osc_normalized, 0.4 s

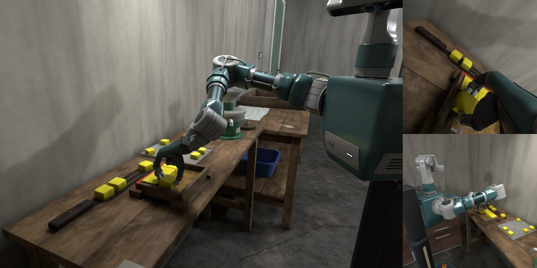R 538 -121 68, 10 -7 -99, 87 -48 12, 41, tips 15 18 124, 24 74 125, 6 74 125, -10 41 61, -21 40 55. Base. Camera 479 551 418, -6 -95 -30, -100 6 0

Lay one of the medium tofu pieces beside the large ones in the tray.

[-0.013, 0.018, -0.055, -0.094, -0.164, 0.001, 0.47, 0.000, 0.000, 0.000, 0.000, 0.000, 0.000, 0.000, 0.000, 0.000, 0.000, 0.000, 0.000, 0.000, 0.000, 0.000, 0.000, 0.000, 0.000]
